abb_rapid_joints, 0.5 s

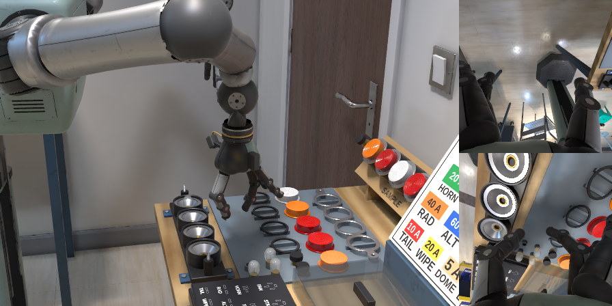R joints 109 39 -117 122 -69 5 136, 439 -178 89, 0 1 -100, 83 56 0, 34, tips 0 -27 145, 23 102 129, 0 25 147, -23 99 132. L joints 137 55 -133 121 -76 20 -121, 447 318 194, 0 0 -100, 0 -100 0, 126, tips 0 76 145, 23 -100 131, 0 -74 147, -23 -100 131. Torso joints 754. Base. Camera 305 -1280 646, 10 92 -37, 99 -11 1
T_ROB_R: MoveAbsJ [109.4,39.0,-117.2,122.1,-69.3,5.0,136.1], vmax, fine, tool0;
T_ROB_R: g_MoveTo 34.0;
T_ROB_R: Set_thumb [0.0,-26.7,145.2];
T_ROB_R: Set_index [23.0,102.4,128.9];
T_ROB_R: Set_middle [0.0,25.0,146.7];
T_ROB_R: Set_ring [-23.0,99.3,132.1];
T_ROB_L: MoveAbsJ [136.8,55.3,-132.6,121.2,-75.6,20.0,-121.2], vmax, fine, tool0;
T_ROB_L: g_MoveTo 126.1;
T_ROB_L: Set_thumb [0.0,75.5,145.0];
T_ROB_L: Set_index [23.0,-100.2,131.4];
T_ROB_L: Set_middle [0.0,-74.1,146.5];
T_ROB_L: Set_ring [-23.0,-100.2,131.4];
Set_torso [754.1];
Set_base [0.0,0.0,0.0];

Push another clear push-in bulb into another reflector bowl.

T_ROB_R: MoveAbsJ [109.7,45.6,-122.2,110.5,-68.8,6.7,125.3], vmax, fine, tool0;
T_ROB_R: g_MoveTo 33.9;
T_ROB_R: Set_thumb [0.0,-27.2,145.2];
T_ROB_R: Set_index [23.0,102.1,129.2];
T_ROB_R: Set_middle [0.0,24.9,146.6];
T_ROB_R: Set_ring [-23.0,103.3,128.1];
T_ROB_L: MoveAbsJ [136.7,55.3,-132.7,121.2,-75.5,19.9,-121.2], vmax, fine, tool0;
T_ROB_L: Set_thumb [0.0,75.7,144.9];
T_ROB_L: Set_index [23.0,-103.4,128.2];
T_ROB_L: Set_ring [-23.0,-103.4,128.2];
Set_base [-0.1,0.0,0.0];
